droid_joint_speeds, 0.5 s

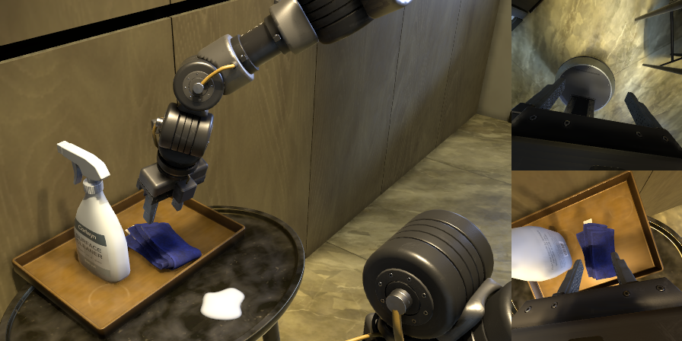R joints 47 49 -74 53 -41 -29 134, 549 -602 681, 25 -34 -91, -80 -60 0, 52. L joints 8 -6 -54 106 7 -115 48, 315 -36 770, 0 0 -100, 0 -100 0, 110. Torso joints 760. Camera 474 274 1244, -9 -87 -49, -99 11 0

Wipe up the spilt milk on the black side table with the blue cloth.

[0.01, -0.03, 0.00, -0.08, 0.02, 0.04, -0.04, 0.53, 0.00, 0.00, 0.00, 0.00, 0.00, 0.00, 0.00, 0.00, 0.000]
